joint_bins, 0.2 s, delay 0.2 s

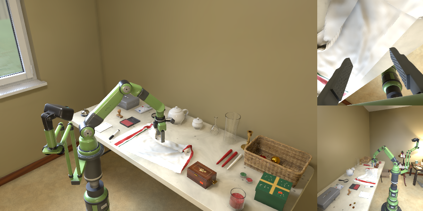R joints -19 42 93 -9 50 -12, 435 164 165, 4 7 -100, 26 -96 -5, 75. Camera 363 -1301 1153, 3 89 -45, 100 -4 0

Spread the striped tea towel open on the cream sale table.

148 128 124 122 134 101 185
